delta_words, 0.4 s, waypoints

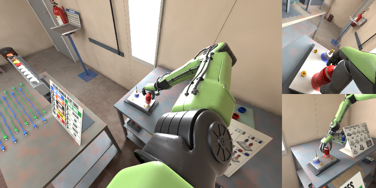R 57 647 522, -1 100 -1, -77 0 64, 57, tips 15 11 124, 24 82 125, 6 83 126, -10 40 66. Base. Head -52 50. Camera 1585, 0 77 64, 100 0 0

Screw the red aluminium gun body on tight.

R right 1 up 5 near 1 tipaway 7 ccw 23 tipright 3 close 1t500500500i500500500m500500500r500500500 B500500500
